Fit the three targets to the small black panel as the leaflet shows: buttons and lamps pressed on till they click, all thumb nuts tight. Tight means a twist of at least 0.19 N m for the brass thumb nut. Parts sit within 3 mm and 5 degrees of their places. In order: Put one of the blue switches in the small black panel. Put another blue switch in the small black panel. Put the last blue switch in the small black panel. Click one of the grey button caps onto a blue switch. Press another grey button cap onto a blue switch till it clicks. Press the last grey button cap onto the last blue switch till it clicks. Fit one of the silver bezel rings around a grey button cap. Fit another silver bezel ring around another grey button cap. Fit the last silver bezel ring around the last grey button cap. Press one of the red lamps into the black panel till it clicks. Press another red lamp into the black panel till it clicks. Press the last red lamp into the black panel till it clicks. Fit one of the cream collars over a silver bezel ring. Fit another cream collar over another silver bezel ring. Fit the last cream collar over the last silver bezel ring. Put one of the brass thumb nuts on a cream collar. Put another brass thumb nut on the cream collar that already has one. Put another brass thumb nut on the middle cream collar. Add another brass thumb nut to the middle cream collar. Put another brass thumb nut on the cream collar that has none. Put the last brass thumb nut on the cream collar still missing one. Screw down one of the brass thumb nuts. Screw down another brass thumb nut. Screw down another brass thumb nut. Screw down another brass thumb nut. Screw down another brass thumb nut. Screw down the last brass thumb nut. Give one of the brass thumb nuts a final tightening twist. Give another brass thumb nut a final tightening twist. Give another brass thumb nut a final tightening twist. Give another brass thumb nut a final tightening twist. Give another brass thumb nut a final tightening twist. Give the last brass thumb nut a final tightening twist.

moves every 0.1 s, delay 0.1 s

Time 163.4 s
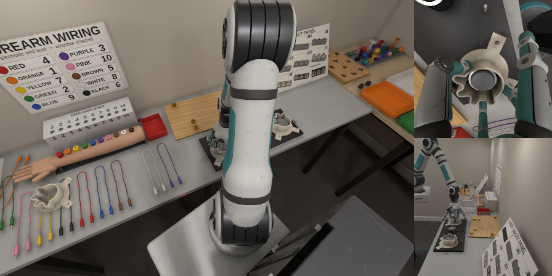C553 R519692385499600499420499440079t500453646i596469642m527539647r472539646l411471645e520542332 E463554

Rt500492500i508497494m505506500r496507501l489497494
Rt500492500i512496491r495507500l484495491
Rt500495500i512496491r497503500
Rt500499500i510497492m501501500r499500500l487495490
Ri507498494l491497492
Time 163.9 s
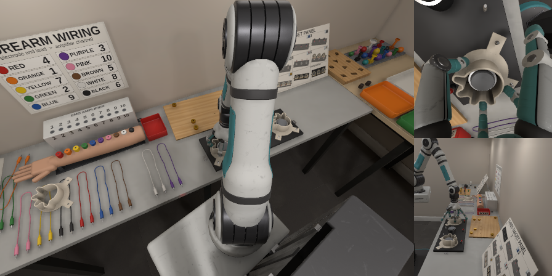C553 R519692385499600499420499440093t500446646i607465634m531544647r468545646l396467637e520542332 E463554

Rl493497494
hold
Ri501499499
Rl499500499
hold
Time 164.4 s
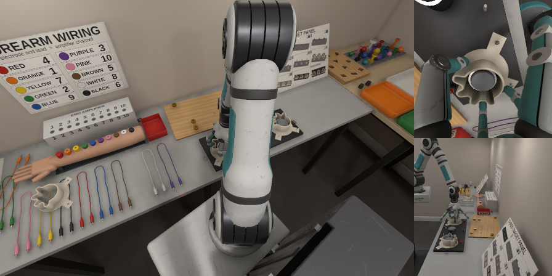C553 R519692385499600499420499440092t500446646i613463629m532544647r468544647l388463630e520542332 E463554

R500494499
R500483499
R494473497500498500500t500498500m501502500r499502500
R480471493500495500500
R465477488500491500500
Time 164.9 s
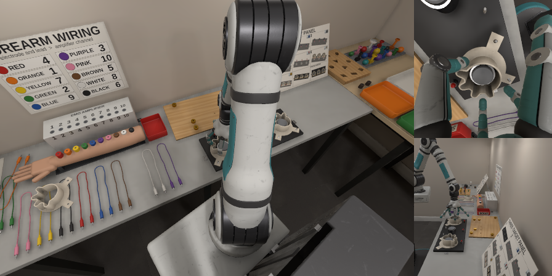C553 R515682383499600499422499438094t500445646i613463629m532545647r467545647l387463629e518538323 E463554

R455487485500488500500
R450495483500487500500
R449499484500487501500
R450500484500488501500
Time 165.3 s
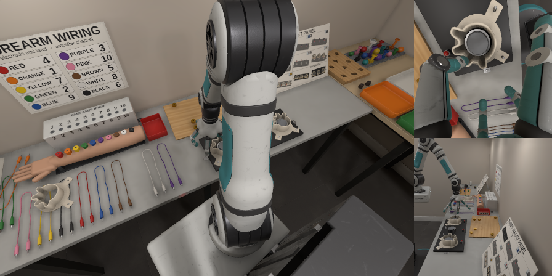C553 R495679377500600499435500424096t500444646i613463629m532545647r467545647l387463629e511536317 E463554

R450500483500488501500
R450500483500487501500
R449500484500487501500
R449499484500487501500
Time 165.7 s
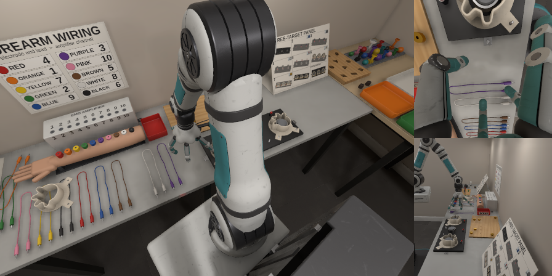C553 R476679371500600500448500415096t500444646i613463629m532545647r467545647l387463629e504536315 E463554

R450499484500487501500
R450500483499487501500
R449500483499488501500
R450500484500488501500
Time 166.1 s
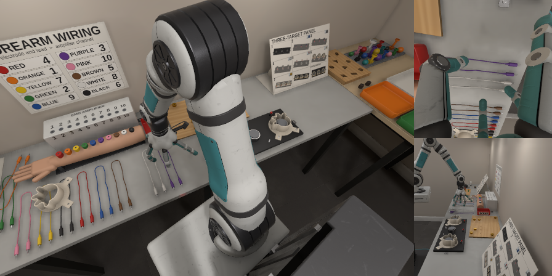C553 R454679364501600500466500406096t500444646i613463629m532545647r467545647l387463629e495538315 E463554

R450499484500487502500
R450499484500487501500
R450500484500487501500
R450500484500487501500
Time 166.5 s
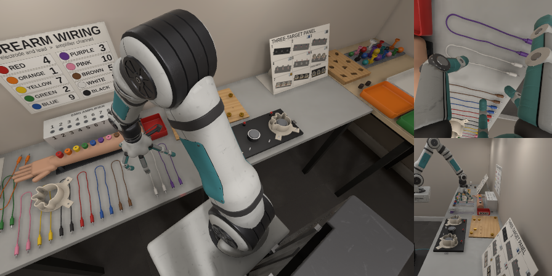C553 R431679357501600500484500401096t500444646i613463629m532545647r467545647l387463629e484542314 E463554

R451499483499488501500
R451498483499488501500
R451499484500487501500
R451499484500487501500
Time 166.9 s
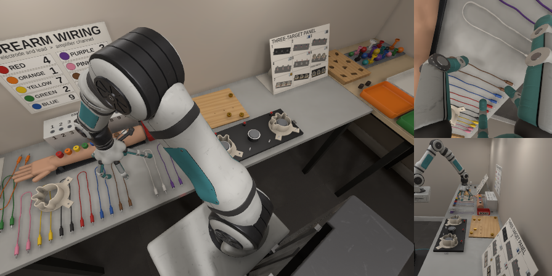C553 R410679349501600500503500400096t500444646i613463629m532545647r467545647l387463629e473548313 E463554

R450499484500487501500
R450499484500488501500
R451499484500488501500
R451499484500487501500
